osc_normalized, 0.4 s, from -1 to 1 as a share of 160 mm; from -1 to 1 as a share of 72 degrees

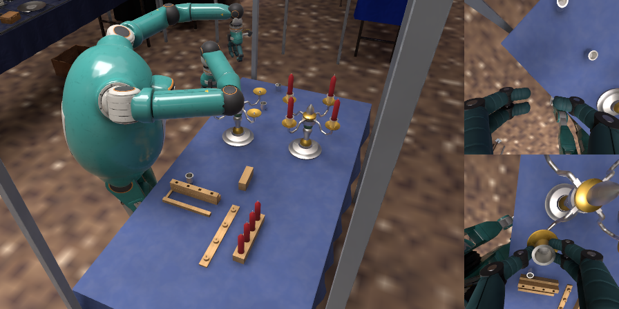R 346 6 985, 0 0 -100, 92 -38 0, 19, tips 0 -17 145, 12 19 146, -12 18 146. L 546 389 967, 0 0 -100, 12 -99 0, 30, tips 0 24 129, 12 -23 130, -12 -23 130. Base. Camera 98 -1309 1883, 18 73 -66, 97 -25 -2

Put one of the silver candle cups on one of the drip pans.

[0.008, 0.015, 0.002, 0.001, -0.001, -0.638, 0.93, 0.000, 0.000, 0.000, 0.000, 0.000, 0.000, 0.000, 0.000, 0.000, 0.000, 0.000, 0.000, 0.000, 0.000, 0.000, 0.52, 0.000, 0.000, 0.000, 0.000, 0.000, 0.000, 0.000, 0.000, 0.000, 0.000, 0.000, 0.000]
